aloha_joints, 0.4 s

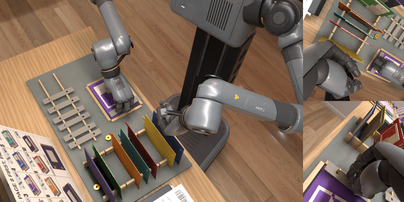R joints 11 59 -48 130 54 -50 -15, 392 -98 46, 0 0 -100, 31 95 0, 0, tips 18 46 119, 24 57 123, 6 55 122, -14 42 57. L joints 30 57 -23 125 99 -92 111, 432 85 257, -50 -79 -36, -34 -20 92, 5, tips 17 -36 124, 24 -58 124, 6 -58 124, -14 -58 121. Torso joints 728. Camera 903 357 1091, -47 -31 -83, -63 77 6
[0.523, 1.000, -0.404, 2.174, 1.731, -1.598, 1.943, 0.06, 0.017, -0.036, 0.124, 0.024, -0.058, 0.124, 0.006, -0.058, 0.124, -0.014, -0.058, 0.121, 0.198, 1.033, -0.831, 2.266, 0.946, -0.880, -0.259, 0.00, 0.018, 0.046, 0.119, 0.024, 0.057, 0.123, 0.006, 0.055, 0.122, -0.014, 0.042, 0.057, 0.728]

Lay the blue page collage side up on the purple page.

[0.523, 1.001, -0.404, 2.174, 1.731, -1.598, 1.943, 0.06, 0.017, -0.036, 0.123, 0.024, -0.057, 0.124, 0.006, -0.058, 0.125, -0.014, -0.058, 0.121, 0.194, 1.022, -0.843, 2.247, 0.935, -0.868, -0.269, 0.00, 0.017, 0.041, 0.124, 0.024, 0.061, 0.124, 0.006, 0.052, 0.125, -0.014, 0.040, 0.067, 0.728]
